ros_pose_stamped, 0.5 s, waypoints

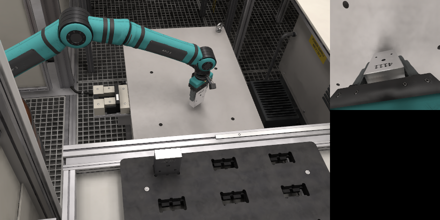R 1083 13 535, 0 0 -100, -82 -57 0, 72. Camera 684 -1109 1795, 14 63 -76, 99 -15 6
pose: {position: {x: 1.0829, y: 0.0127, z: 0.5352}, orientation: {x: -0.885, y: 0.465, z: 0.003, w: 0.001}}
gripper: {position: 0.0720}

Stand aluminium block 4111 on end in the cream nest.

pose: {position: {x: 0.9397, y: 0.0443, z: 0.6125}, orientation: {x: -0.833, y: 0.553, z: 0.001, w: 0.002}}
gripper: {position: 0.0620}
